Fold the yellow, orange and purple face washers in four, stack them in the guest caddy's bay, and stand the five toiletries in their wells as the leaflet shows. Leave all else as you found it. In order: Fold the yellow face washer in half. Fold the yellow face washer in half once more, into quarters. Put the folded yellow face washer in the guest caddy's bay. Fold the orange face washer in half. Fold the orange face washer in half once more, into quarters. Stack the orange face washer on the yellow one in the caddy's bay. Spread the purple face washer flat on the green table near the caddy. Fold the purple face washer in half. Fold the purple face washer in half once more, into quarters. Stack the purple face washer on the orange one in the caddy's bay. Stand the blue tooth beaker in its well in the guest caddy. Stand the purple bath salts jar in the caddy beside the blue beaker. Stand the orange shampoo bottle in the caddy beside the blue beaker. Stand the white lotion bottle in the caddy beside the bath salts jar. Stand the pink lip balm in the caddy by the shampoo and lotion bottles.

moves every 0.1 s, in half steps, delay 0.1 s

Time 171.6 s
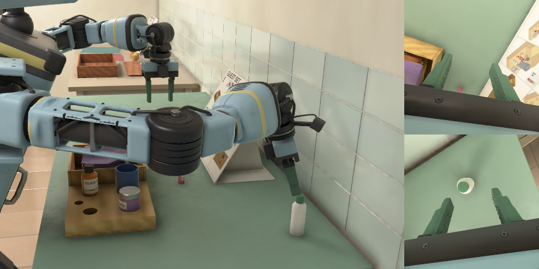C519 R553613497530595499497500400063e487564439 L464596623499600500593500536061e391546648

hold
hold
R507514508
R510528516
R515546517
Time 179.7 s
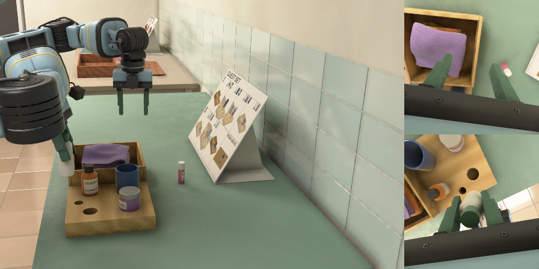C519 R422600505530596499497500400032e430549432 L448596584500600500600500510061e385546627

R546518493
R556530493
R544548496
R527564498
R513564500
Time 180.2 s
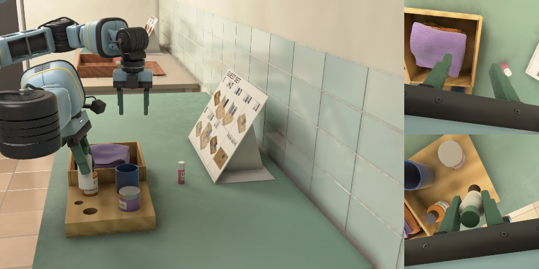C519 R433609503529596499497500400032e430554428 L448596584500600500600500510061e385546627

R503558500e500526500
R498540499
R500522500
R500508500500502500500
hold
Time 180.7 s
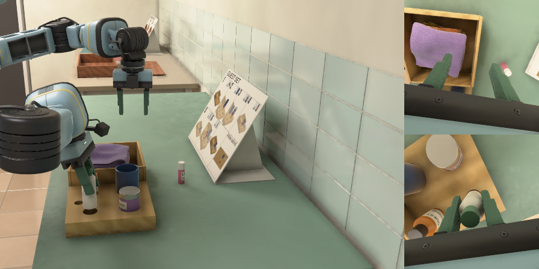C519 R434621503529596499497500400032e430561428 L448596584500600500600500510061e385546627

R499500502
hold
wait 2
R500500500
R501504498
R501508498
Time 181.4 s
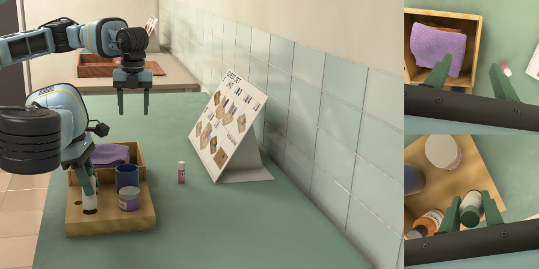C519 R434621503529596499496500400032e430561428 L448596584500600500600500510061e385546627

R500510500
R500510500
R500510500
R500510500
R500510500
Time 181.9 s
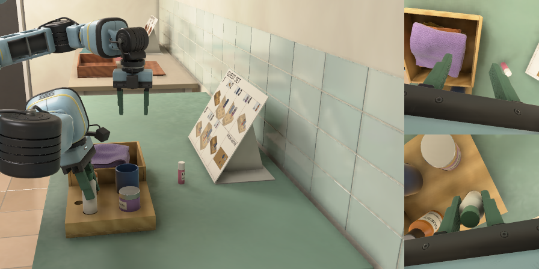C519 R434624503529596499496500400032e430563428 L448596584500600500600500510061e385546627

R500512500
R500512500
R500510500
R500510500
R500510500
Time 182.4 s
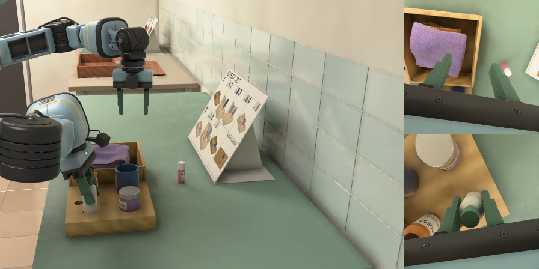C519 R434627503529596499496500400032e430565428 L448596584500600500600500510061e385546627

R500512500
R500512500
R500510500
R500510500
R500510500
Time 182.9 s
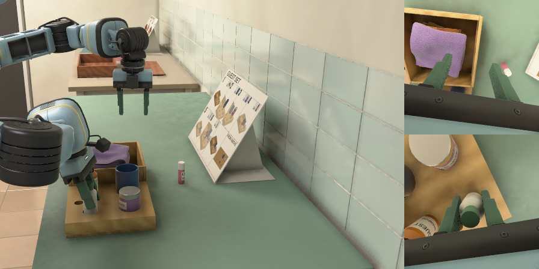C519 R434630503529596499496500400032e429567428 L448596584500600500600500510061e385546627

R500510500
R500510500
hold
R500500500
hold
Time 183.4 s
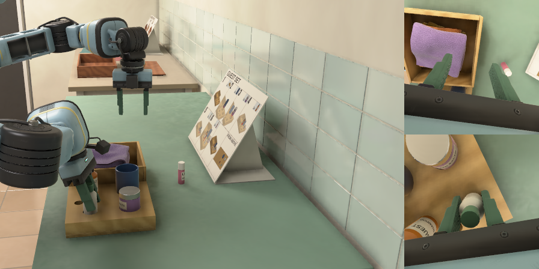C519 R434631503530595499496500400032e429568428 L448596584500600500600500510061e385546627

hold
hold
hold
hold
R502500501500500500510 L511506496500510500497
R502500501500500500512 L523516490500520500495
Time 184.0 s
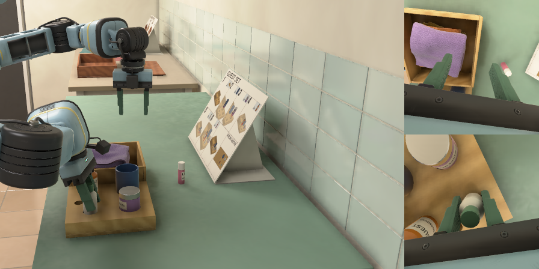C519 R434631503529596499496500400032e429568428 L448596584500600500600500510061e385546627

R500500500 L539528483500536500500
R500500500500500500504 L553538475500550500500
R500498500 L561544472500558500500
R500496500 L566546471498562499496
R500488500 L568546469498564499500
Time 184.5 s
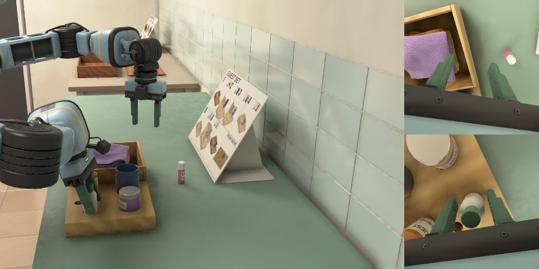C519 R434631503529596499496500400048e429568428 L459604578499600500596501473056e395549619

R500474500 L568546469500562500500
R500452500 L568546469501562498500
R501434496 L564546471500562497500
R506430487 L554538477498552499500
R512436472500500503503e498460468 L542528482500540500497
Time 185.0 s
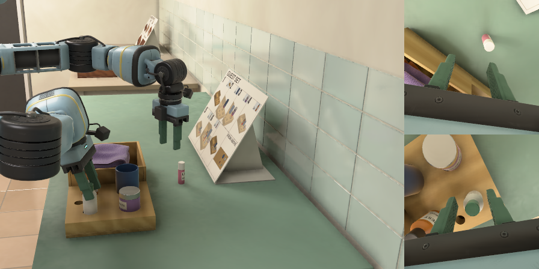C519 R434621503530596499496500400048e430563427 L478617570500600500564500423052e408557602

R522450446501500508500e492466440 L527516488501524498497
R532466424501500511500 L512506494500510497500
R540474411500500513500 L504502498
R540478407500500513504
R542478405498500512500
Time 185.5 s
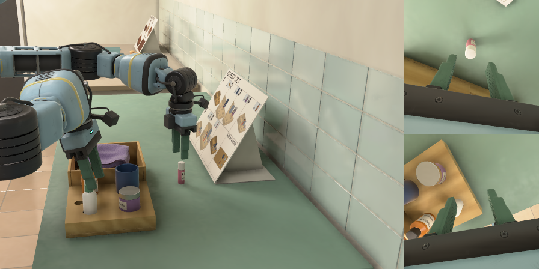C519 R441608487522597499496500400051e426556410 L484621567500600500547500412049e412560594

R542480405498500512500e465488421
R540478407500500513500
R542478405500500513504
R540478407501500511500 L500500500
R540478407500500510500
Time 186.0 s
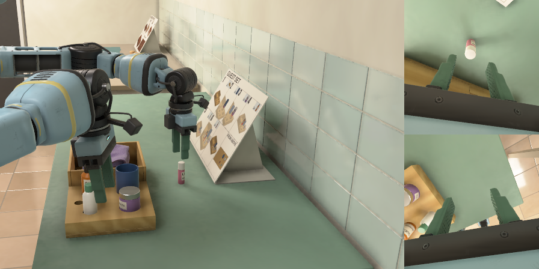C519 R452602460511599500497500400059e416554390 L484621567500600500547500412049e412560594

R538480410498500512500
R536480416498500512500e478490473
R528484436499500507500e485488483 Le501494498
R517490460499500504500
R508496483
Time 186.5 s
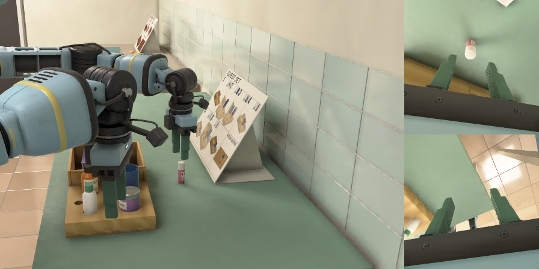C519 R461597437501600500497500400059e409552381 L484621567500600500547500412049e412559594

R504502495
hold
hold
hold
R499500502
L500506503
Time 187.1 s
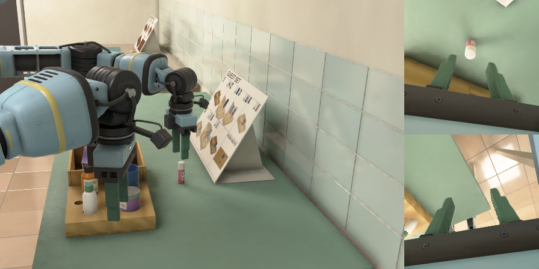C519 R463596435500600500497500400059e409552380 L484621567500600500547500412049e412559594

L503520505
R500500500 L505536507502500501500
L503548505
L502548504
L500538503
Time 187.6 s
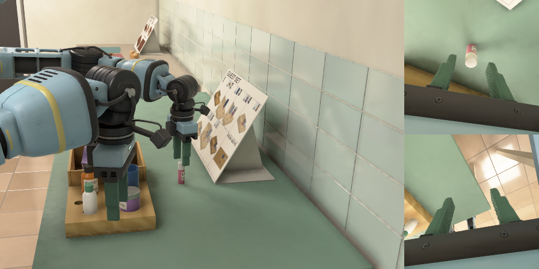C519 R462596435500600500497500400059e409552380 L485628568499600500547500412049e412562592

L500524500
hold
hold
L500500500
hold
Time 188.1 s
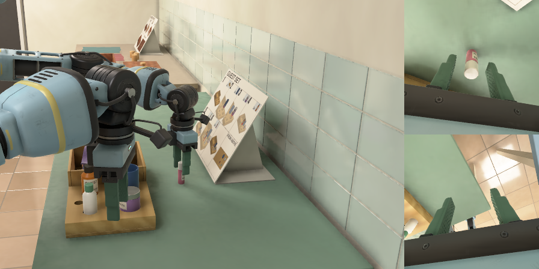C519 R462596435500600500497500400059e409552380 L485634568500600500547500412049e412565591

L500500500500500500462
hold
hold
hold
hold
hold
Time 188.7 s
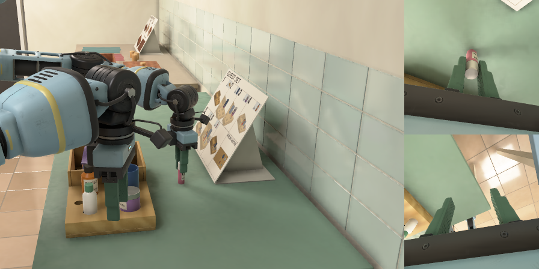C519 R462596435500600500497500400059e409552380 L485634568500600500547501412019e412565591

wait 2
L500488500
L500472500
L495448496
L489428491
L481414482500498500500
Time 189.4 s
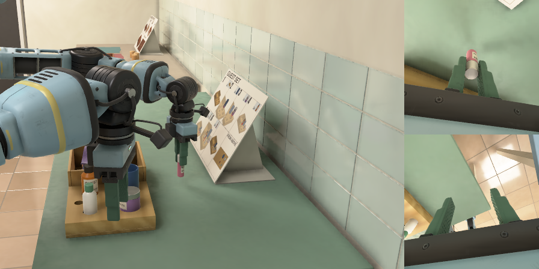C519 R463596435500600500497500400059e409552380 L484625568500600500547500412019e412562593

L471412475500496500500
L464414469500496500500
L459422462500496500500
L449442452499494502500
L437466445499492502500
